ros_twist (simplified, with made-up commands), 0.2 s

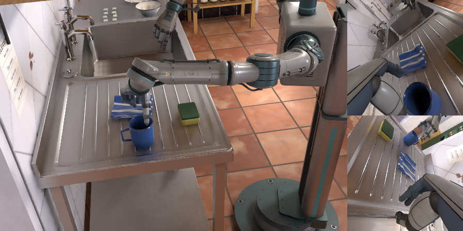R 596 -19 1027, 30 -13 -94, 21 98 -7, 20, tips 15 30 122, 24 65 123, 6 65 123, -9 31 78, -18 32 70. L 590 457 1019, 4 2 -100, -52 86 0, 93, tips 15 10 122, 23 -103 119, 7 -105 123, -8 -31 78, -18 -32 70. Camera 295 1423 1720, 16 -79 -59, -99 -15 -5

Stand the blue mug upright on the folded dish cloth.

right_twist: {linear: {x: 0.000, y: 0.000, z: 0.000}, angular: {x: 0.00, y: 0.00, z: 0.00}}
right_gripper: {position: 0.020}
right_thumb: {thumb_x: 0.000, thumb_y: 0.000, thumb_z: 0.000}
right_index: {index_x: 0.000, index_y: 0.000, index_z: 0.000}
right_middle: {middle_x: 0.000, middle_y: 0.000, middle_z: 0.000}
right_ring: {ring_x: 0.000, ring_y: 0.000, ring_z: 0.000}
right_little: {little_x: 0.000, little_y: 0.000, little_z: 0.000}
left_twist: {linear: {x: 0.000, y: 0.003, z: -0.122}, angular: {x: 0.00, y: 0.00, z: 0.00}}
left_gripper: {position: 0.093}
left_thumb: {thumb_x: 0.000, thumb_y: 0.000, thumb_z: 0.000}
left_index: {index_x: 0.000, index_y: 0.000, index_z: 0.000}
left_middle: {middle_x: 0.000, middle_y: 0.000, middle_z: 0.000}
left_ring: {ring_x: 0.000, ring_y: 0.000, ring_z: 0.000}
left_little: {little_x: 0.000, little_y: 0.000, little_z: 0.000}
